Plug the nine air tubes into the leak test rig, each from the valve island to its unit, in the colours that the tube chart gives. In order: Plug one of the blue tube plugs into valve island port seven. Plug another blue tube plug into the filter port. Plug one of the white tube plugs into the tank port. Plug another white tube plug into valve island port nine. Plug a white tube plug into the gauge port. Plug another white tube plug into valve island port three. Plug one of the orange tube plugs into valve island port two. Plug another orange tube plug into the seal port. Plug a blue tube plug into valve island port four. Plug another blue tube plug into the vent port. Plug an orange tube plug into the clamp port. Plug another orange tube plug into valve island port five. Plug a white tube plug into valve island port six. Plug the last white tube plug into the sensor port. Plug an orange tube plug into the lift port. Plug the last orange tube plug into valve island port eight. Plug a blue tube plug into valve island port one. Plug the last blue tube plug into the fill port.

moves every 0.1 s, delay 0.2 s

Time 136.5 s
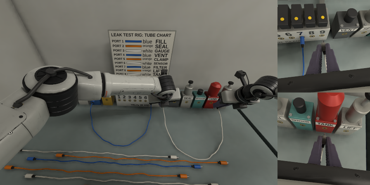C538 R601612368503584555600500495011e623530265 L528611371516583553599483496011e453537300 E500538

R500503502
hold
hold
hold
L499500501
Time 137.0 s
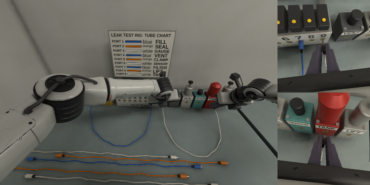C538 R600615370503583555600500495011e621530267 L528615374516583553599483496011e455539300 E500538

L500500502
R501499501 L500500504
R502499503 L501501505
R501500504 L500501506
R501500505 L500501507
R501500506 L500500508
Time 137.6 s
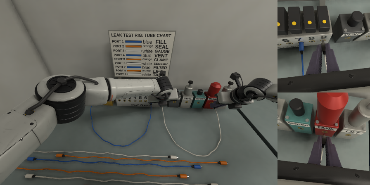C538 R601615371503583555600500495011e621531268 L529615376516583553599483496011e456540300 E500538

R501500506 L500500509
R501500507 L500500510
R501499509 L500500511
R501499509
R501499509
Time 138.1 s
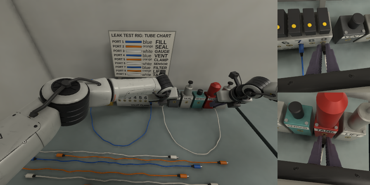C538 R601615373503584554600500495011e620531270 L529615377516584552599483496011e458541300 E500538

hold
hold
hold
R501499506
L500500507
